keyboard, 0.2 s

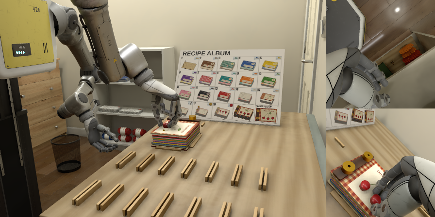R -1 282 914, -2 100 0, 99 2 -11, 16, tips 16 33 135, 26 66 136, 6 64 136, -11 44 66. L -220 446 1173, 87 34 -35, 32 -94 -12, 14, tips 16 -36 134, 25 -66 136, 6 -66 135, -11 -67 131. Base. Camera 1198, -1 25 97, 100 4 0

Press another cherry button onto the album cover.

R> d1 r13 z4 thumb -1 -3 0 index 0 3 0 middle 0 3 0 L> x1
